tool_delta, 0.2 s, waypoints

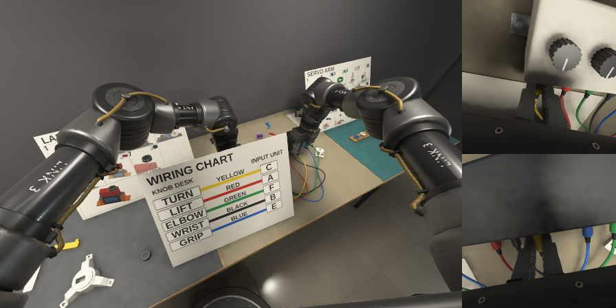R 283 587 555, -11 99 -5, 90 12 42, 10. L 11 586 424, 17 98 -7, 90 -12 42, 10. Base. Camera 630, 0 74 67, 100 0 0

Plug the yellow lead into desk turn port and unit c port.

R504500500500500500490 L505500500500500500490 B500500500
